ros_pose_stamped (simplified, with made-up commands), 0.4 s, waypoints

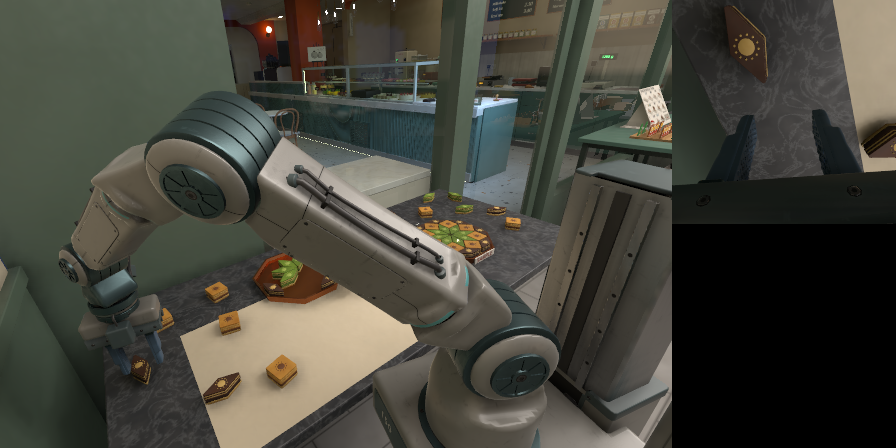R 553 -301 943, -1 0 -100, -100 -6 1, 44. Base. Camera 331 231 1415, -27 -86 -44, -94 33 -6
pose: {position: {x: 0.5531, y: -0.3006, z: 0.9433}, orientation: {x: 0.730, y: -0.684, z: -0.004, w: 0.001}}
gripper: {position: 0.0438}
base: {forward: 0.0000, left: 0.0000, turn_left: 0.000}

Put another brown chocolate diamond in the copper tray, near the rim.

pose: {position: {x: 0.5814, y: -0.3475, z: 0.9203}, orientation: {x: 0.708, y: -0.706, z: 0.001, w: -0.003}}
base: {forward: 0.0001, left: 0.0000, turn_left: 0.000}
